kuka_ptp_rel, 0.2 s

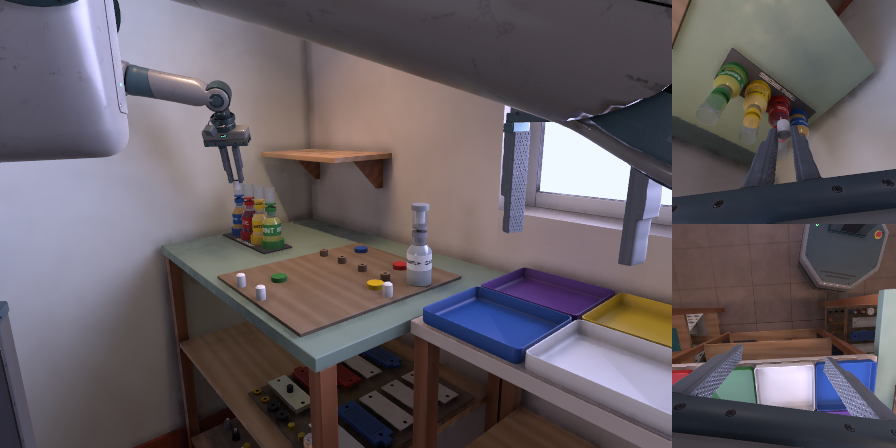R joints 55 51 -47 114 -105 111 -128, 541 -324 252, 0 0 -100, 0 100 0, 128. L joints 101 99 -113 112 61 -73 79, 414 709 218, 19 33 -92, -87 50 0, 20. Torso joints 833. Base. Camera 133 -619 374, 41 88 -23, 90 -43 -3

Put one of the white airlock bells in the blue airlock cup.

R: PTP_REL {A1 -0.04, A2 0.03, A3 0.01, A4 0.06, A5 -0.01, A6 -0.03, A7 0.03}
L: PTP_REL {A1 1.70, A2 -0.49, A3 1.00, A4 -8.36, A5 3.97, A6 2.15, A7 -11.09}
L: GRIP(17.2)
